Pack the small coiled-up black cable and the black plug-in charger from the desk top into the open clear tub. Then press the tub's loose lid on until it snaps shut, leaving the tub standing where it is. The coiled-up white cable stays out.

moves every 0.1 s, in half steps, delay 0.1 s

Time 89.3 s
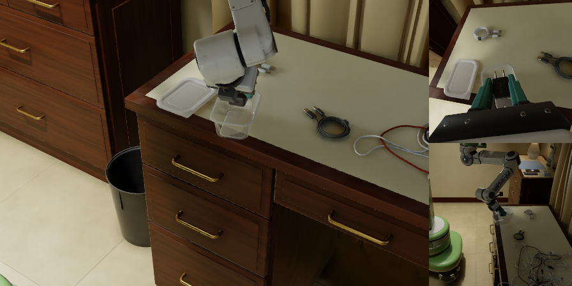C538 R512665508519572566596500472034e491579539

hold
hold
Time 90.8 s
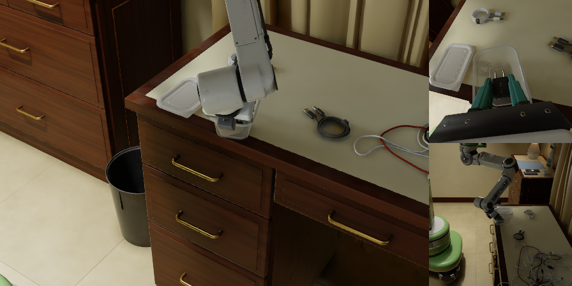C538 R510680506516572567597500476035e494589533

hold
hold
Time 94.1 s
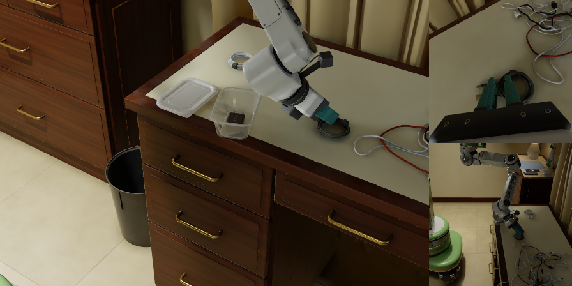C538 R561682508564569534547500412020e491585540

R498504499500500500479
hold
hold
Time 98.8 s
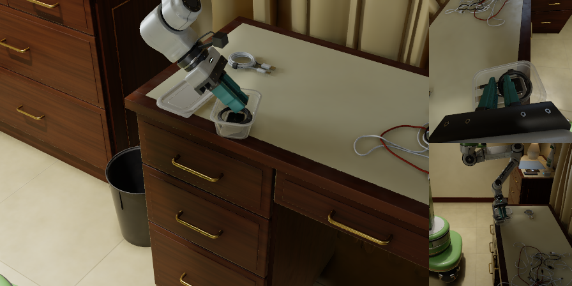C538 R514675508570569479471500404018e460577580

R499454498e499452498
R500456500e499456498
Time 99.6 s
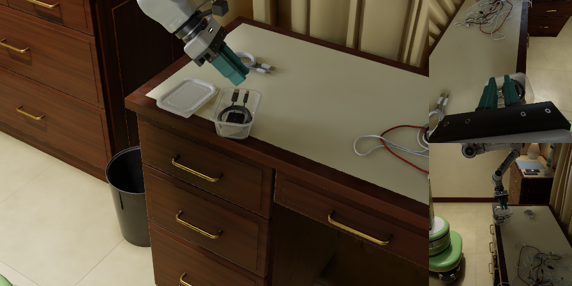C538 R514657508569569479471500404018e460559580

R500462500e500464500
R499472498e501474504
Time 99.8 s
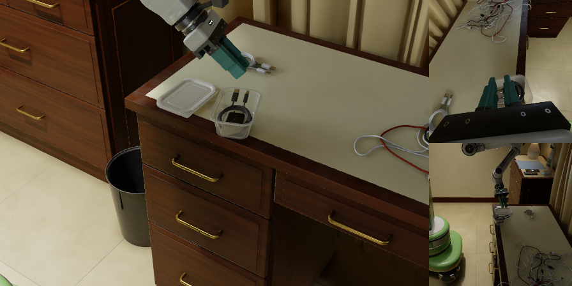C538 R514653508569569479471500404018e460555580

R500486500e502488501
R500498500e501498502
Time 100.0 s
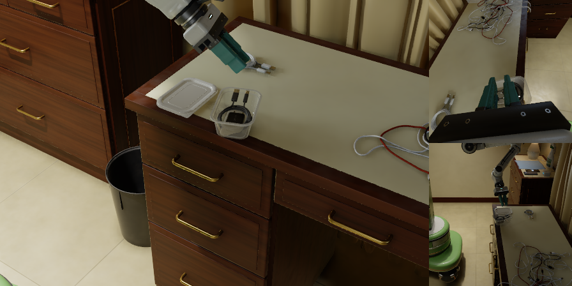C538 R514650508570569479471500404018e460552580

R500500500
hold
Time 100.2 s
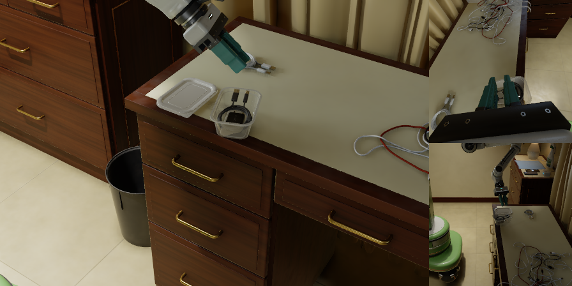C538 R514650508569569479471500404018e460552580

hold
hold
R496502507501502502500
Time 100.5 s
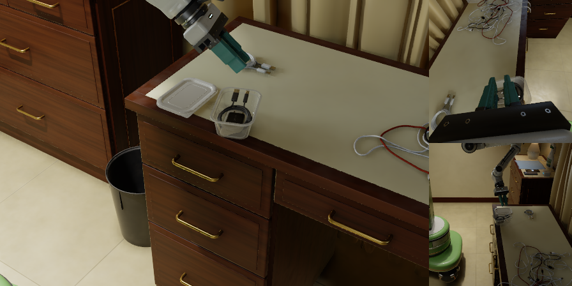C538 R514650508570569479471500404018e460552580

R488506518501504502509
R479514537501508502500
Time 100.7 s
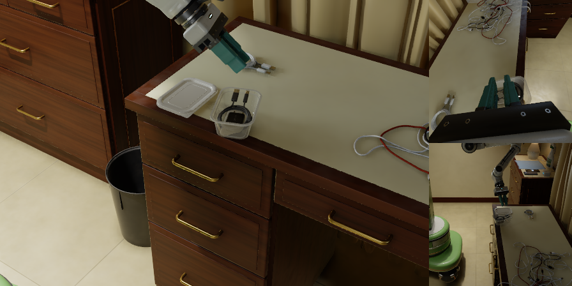C538 R513650509569569479470500404018e460552580

R470520550501512502500
R461526564501514504500
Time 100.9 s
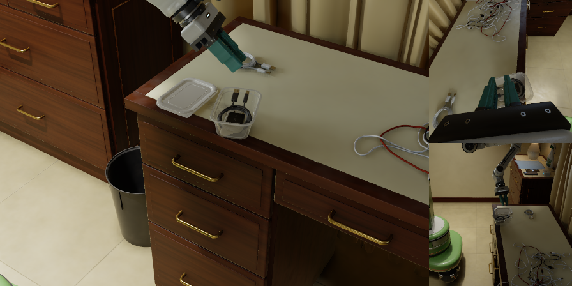C538 R511652512568570477468500405022e456551582

R455528572502514506500
R453530579503516505500
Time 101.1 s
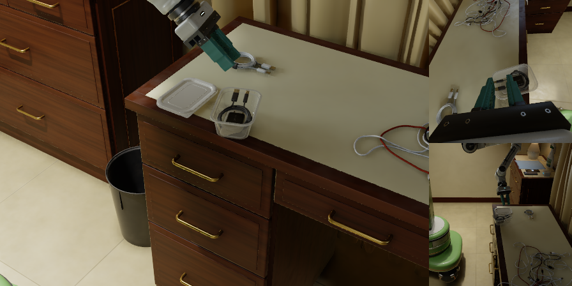C538 R508655519566571474463500407027e450550586

R453532579503516505500
R453532579502516506500
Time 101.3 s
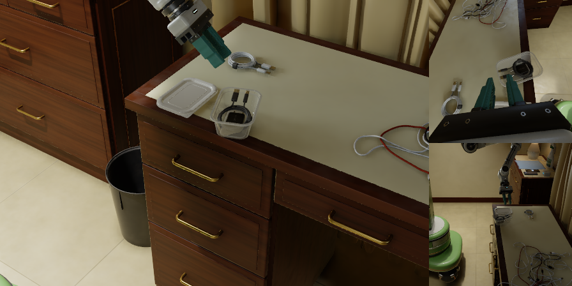C538 R503658527563572471458500409027e443548589

R454530577502516506500
R457528570503514505500
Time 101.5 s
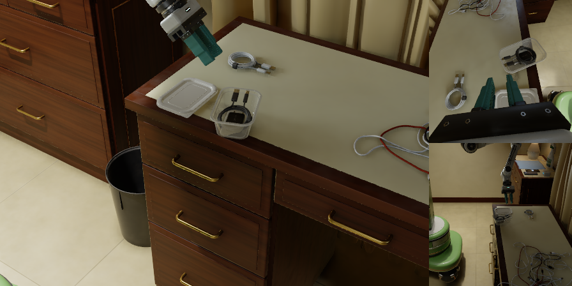C538 R498661535560574468453500412027e436548592

R462524560503512503500
R474516542501508502500
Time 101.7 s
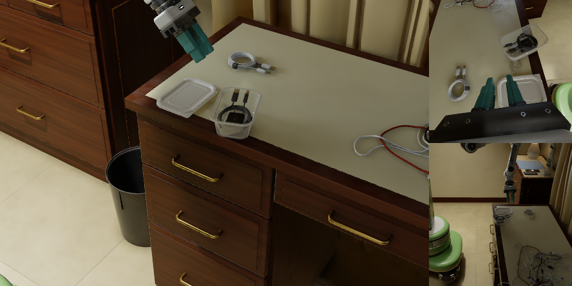C538 R493664543557575466448500415027e430548594

R484510525501504502500
R494504510
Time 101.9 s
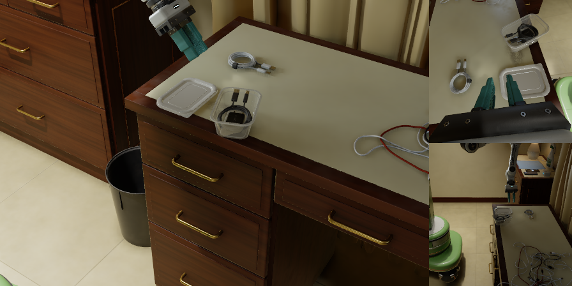C538 R490666548555575464445500416027e426548595

hold
hold
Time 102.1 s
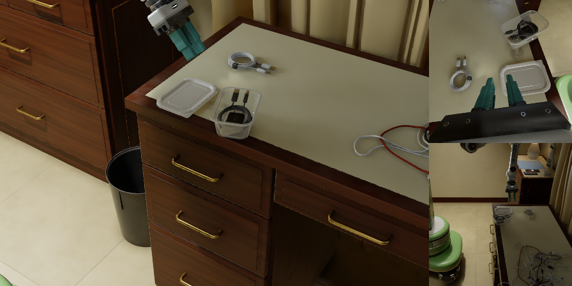C538 R489667549554576464445500417027e425548595

hold
R504508499
R509520495
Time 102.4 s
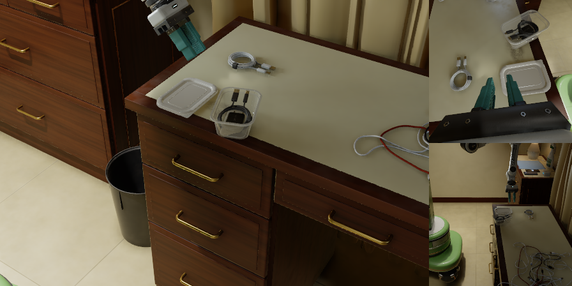C538 R489667549554576464445500417027e425548595

R520538488500502500500
R524552483
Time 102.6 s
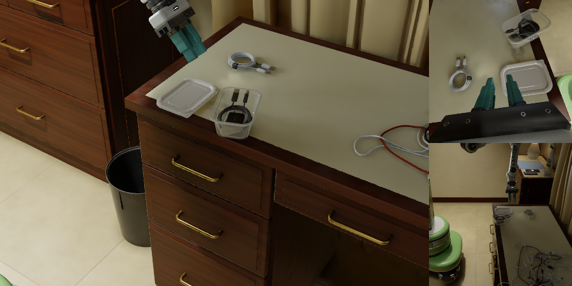C538 R490669549554576464445500416027e426550595

R523554486
R514548490
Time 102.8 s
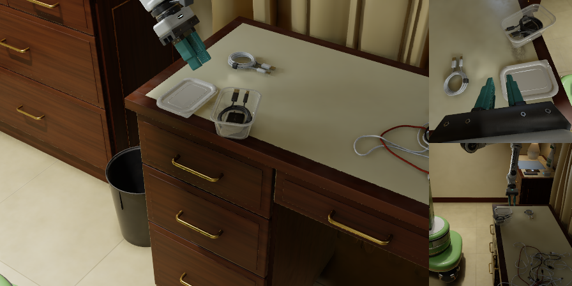C538 R493674547554576464444500417027e430556595

R507536496
R502526499
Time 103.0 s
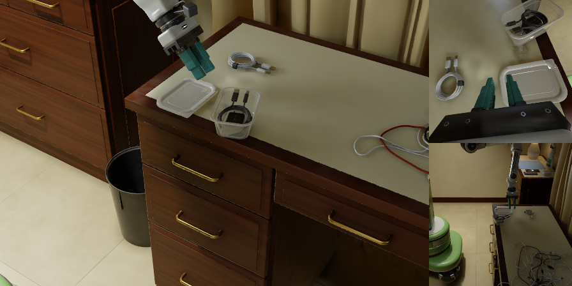C538 R494680546554576464444500417027e433561595

R500512500
hold
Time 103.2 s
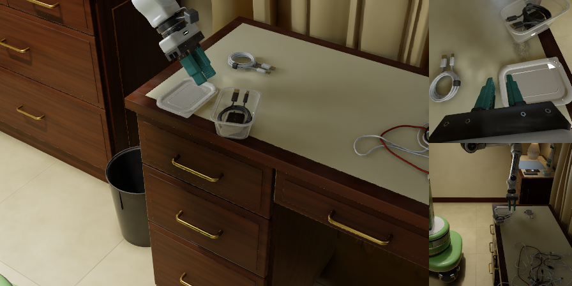C538 R495683546554576464444500417027e433564595

R499502498
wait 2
R499502498500500500473
hold
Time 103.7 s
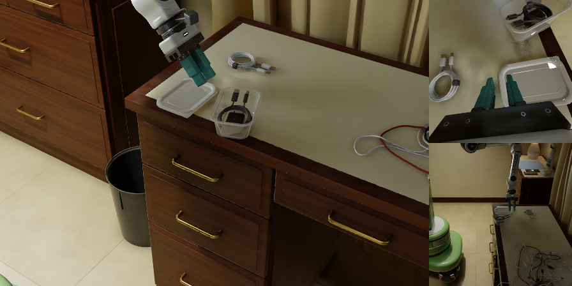C538 R495683546554576464444500417027e433564595

hold
hold
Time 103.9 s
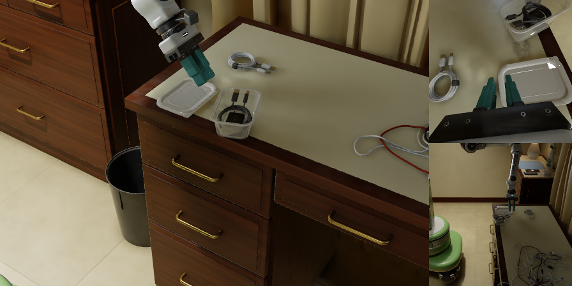C538 R494683546554576463444500417018e433564595

hold
hold
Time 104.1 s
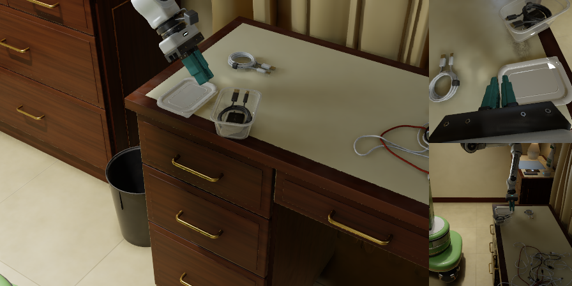C538 R495683546554576463444500417010e433564595

R500496500
R500486500
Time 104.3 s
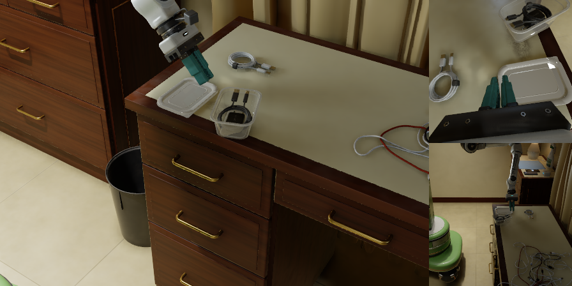C538 R495683546554576464444500417010e433564595

R503462497
R508438492500498500500
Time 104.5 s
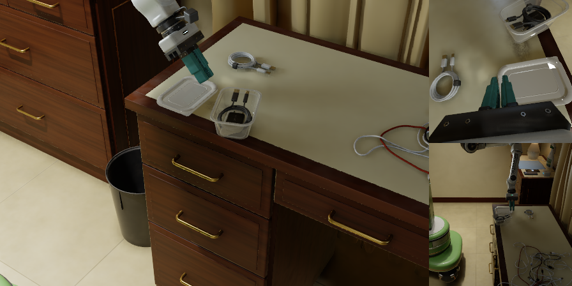C538 R495681546554576464444500417010e433563595

R520430476500490500500
R542438456500482500500
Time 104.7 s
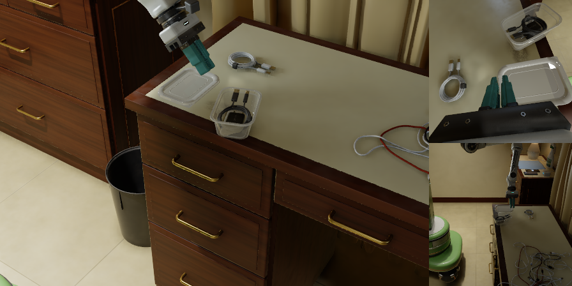C538 R496674545555576465445500416010e434557594

R558460437500474500500
R566488428500470500500e587510462
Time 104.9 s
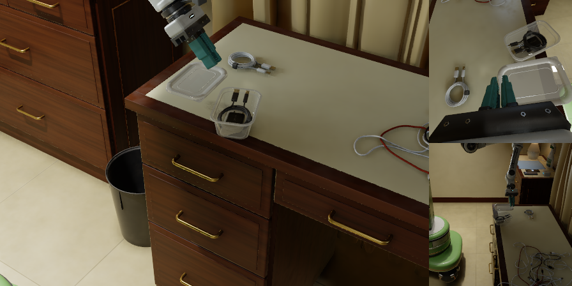C538 R501668539557576469452500412010e439551592

R564504429500470500500e585534461
R559508436500474500500e576534461
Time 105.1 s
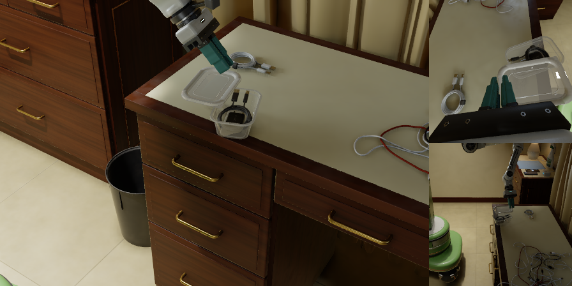C538 R508667532560576475462500407010e448551587

R546506448500480500500e559532465
R530504465500486500500e539524475
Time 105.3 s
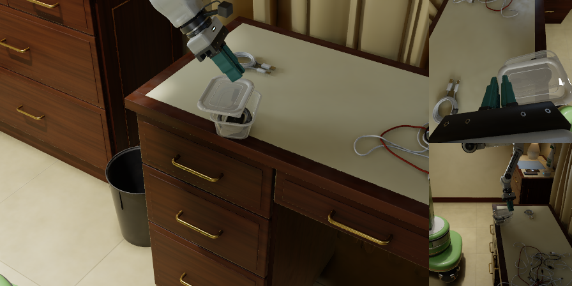C538 R514668525562576481471500404010e456555583

R516502481500492500500
R506500492
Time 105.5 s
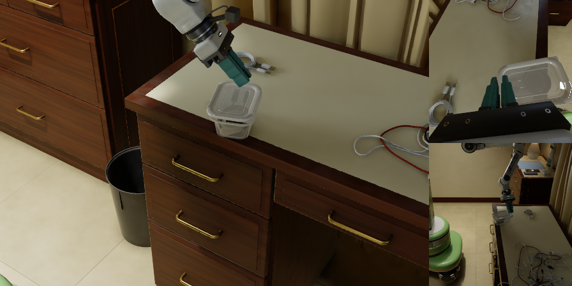C538 R516669522563576484475500403010e461558580

hold
hold
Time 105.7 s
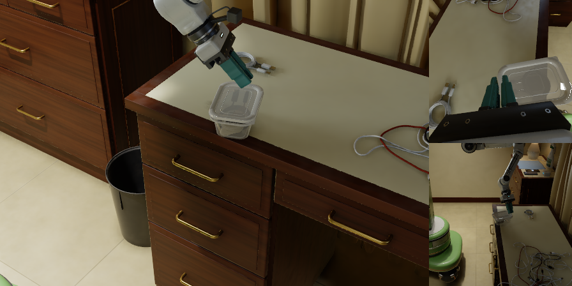C538 R517669522563576484476500403010e462558580

hold
R500504500
R500508500
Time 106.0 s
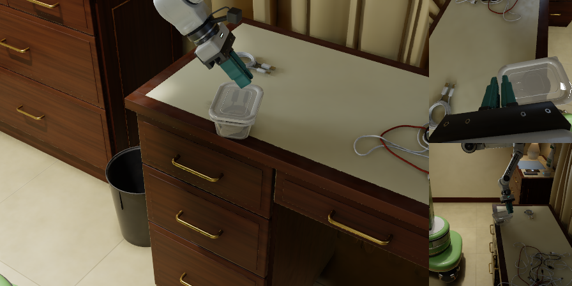C538 R517669522563576484476500403010e462558580

R500510500
R500508500500500500514
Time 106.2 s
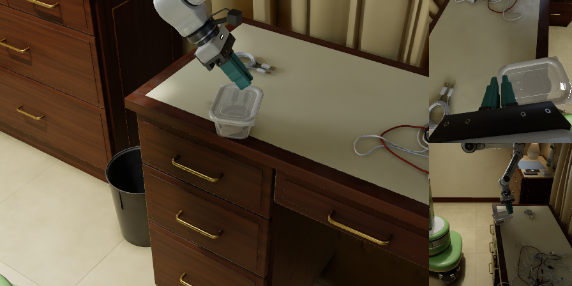C538 R517670522563576484476500403010e462559580

R500504500500500500509
hold
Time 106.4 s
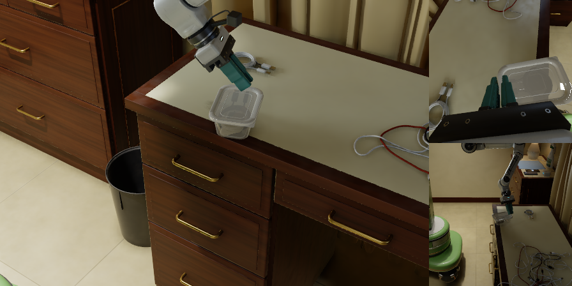C538 R517671522563576484476500403010e462560580

hold
hold
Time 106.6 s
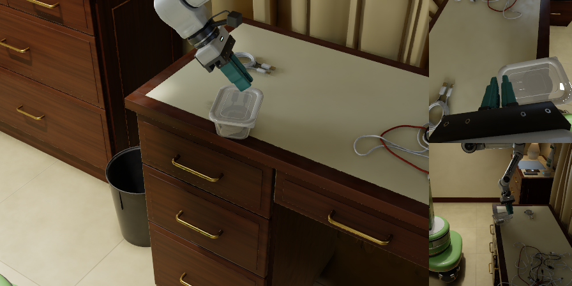C538 R517671522563576484476500403015e462560580

hold
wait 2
R499488498
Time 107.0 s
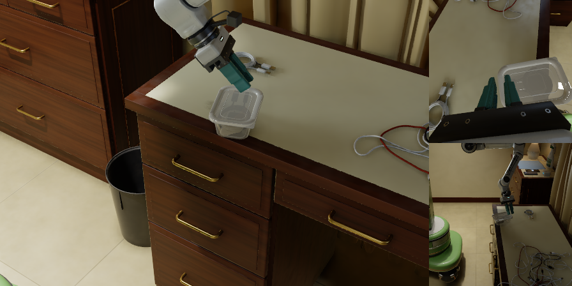C538 R517671522563576484476500403019e462560580

R498476494
R494474477
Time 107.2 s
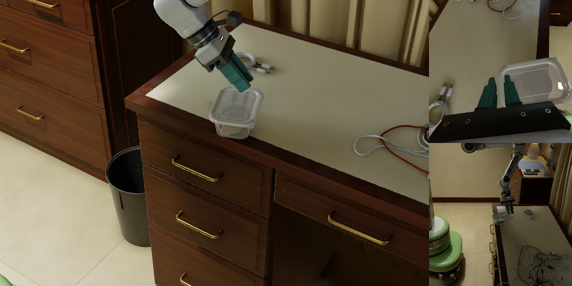C538 R517670522563576484476500403019e462560580

R489482459
R488492447
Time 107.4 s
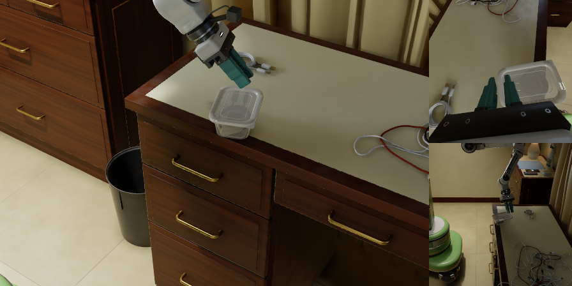C538 R516667520563576484476500403019e462557579

R487500443
R488510449
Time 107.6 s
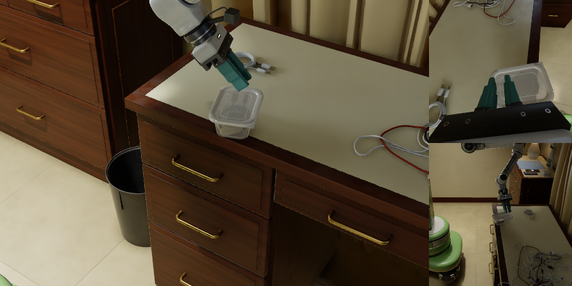C538 R515666515563576484476500403019e465558577

R490518461
R494522479
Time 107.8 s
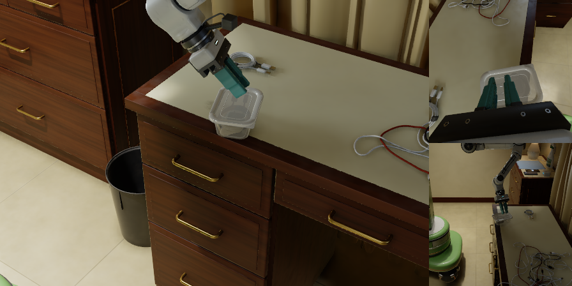C538 R514667509563576484476500403019e468561575

R498522492
R500522500
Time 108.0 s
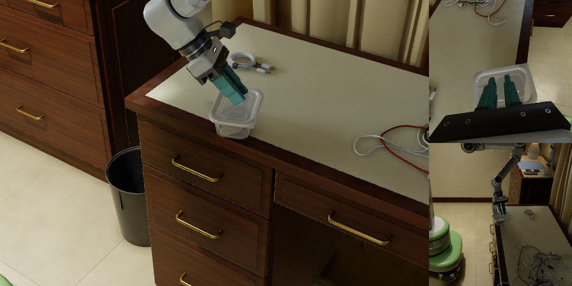C538 R513669506563576484476500403019e469565574

R500520500
R500518500
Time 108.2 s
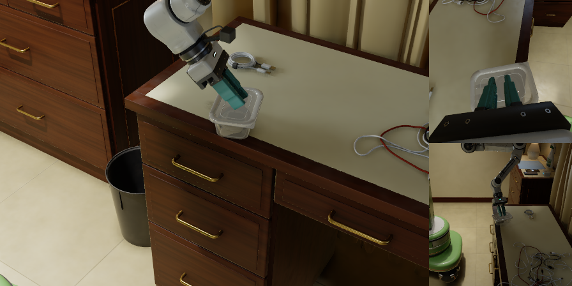C538 R513672506563576484476500403019e469567574

R500524500
hold
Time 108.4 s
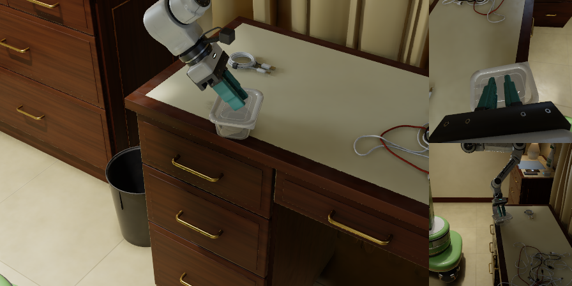C538 R513672506564575484476500403019e469568574

R498524501501500502500
hold
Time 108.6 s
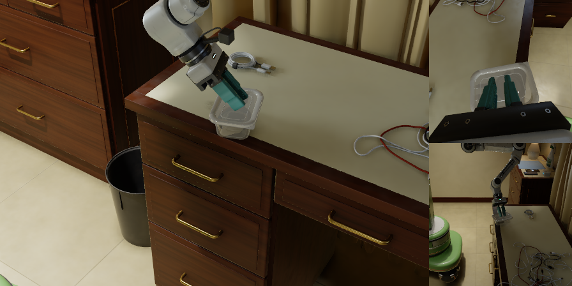C538 R513672506564575484476500403019e469569574

hold
R500512500
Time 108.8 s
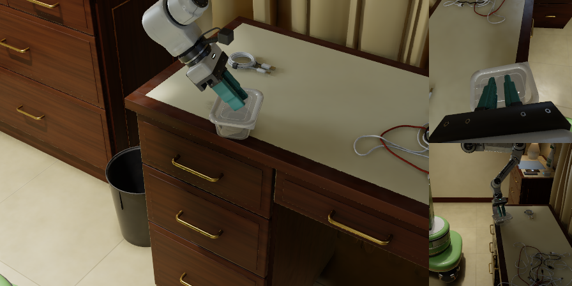C538 R513672506565574484475500403019e468569575

R498498501501500504540
R496472501501500504540
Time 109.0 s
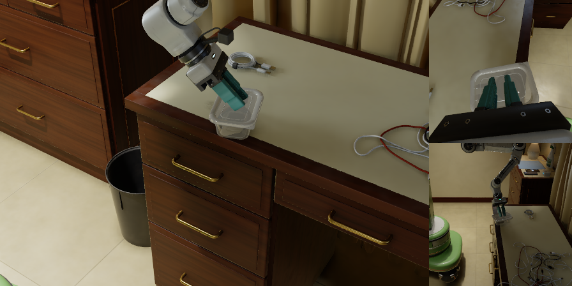C538 R513672506565575484475500403019e468569575

R492444502501500502540
R486438504501500502540
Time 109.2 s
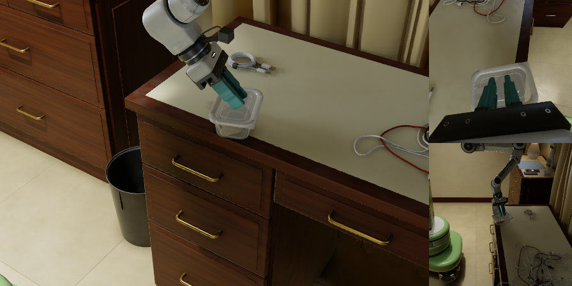C538 R513670506564575484476500403021e469566574

R481448505500500500540
R477456506500500500540
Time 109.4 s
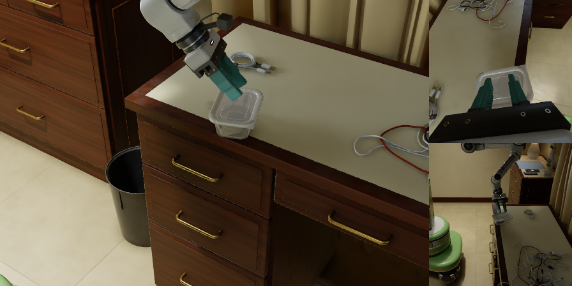C538 R511663507563576484476500403039e468559575

R477458506500500500540
R477460506500500500537
